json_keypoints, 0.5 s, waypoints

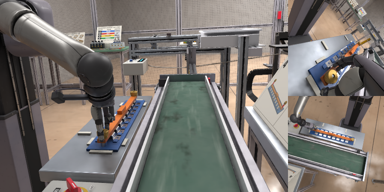R 447 -398 887, 0 0 -100, -20 98 0, 53, tips 12 6 105, 20 72 106, 5 72 106, -8 34 55. Base. Camera 656 -964 1138, -16 95 -26, 99 15 -5
{"arm": {"points": [447.4, -398.4, 1007.4, 454.7, -434.3, 887.4, 439.8, -362.5, 887.5], "thumb": [12.5, 6.2, 104.5], "index": [20.0, 71.9, 105.6], "middle": [4.9, 72.1, 105.6], "ring": [-8.2, 34.1, 55.0]}, "base": [0.0, 0.0, 0.000]}

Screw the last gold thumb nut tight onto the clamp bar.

{"arm": {"points": [447.5, -398.2, 1060.8, 454.8, -434.2, 940.9, 439.9, -362.2, 940.8], "thumb": [12.5, 5.4, 104.4], "index": [20.0, 72.1, 105.6], "middle": [4.8, 72.4, 105.6], "ring": [-8.2, 34.1, 54.5]}, "base": [0.1, 0.0, 0.000]}
